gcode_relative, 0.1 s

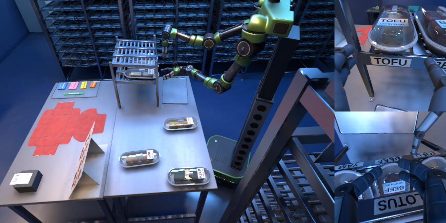R 777 -81 391, 5 19 -98, -48 86 14, 26, tips 0 -22 145, 12 21 146, -12 21 146. L 712 57 298, 81 55 -21, 54 -84 -8, 116, tips 0 68 146, 12 -66 147, -12 -66 147. Base. Camera 58 1410 1289, 30 -66 -69, -91 -42 0

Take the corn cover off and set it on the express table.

T1 G91 G1 X-5.7 Y0.8 Z-7.1 A0.2 B-0.4 C-1.0 S30.3
T1 M100 (thumb) 0.0 -4.1 0.1
T1 M100 (index) 0.0 4.1 0.0
T1 M100 (middle) 0.0 4.1 0.9
T2 G91 G1 X-8.3 Y4.2 Z0.4 A-0.2 B0.6 C0.0 S116.4
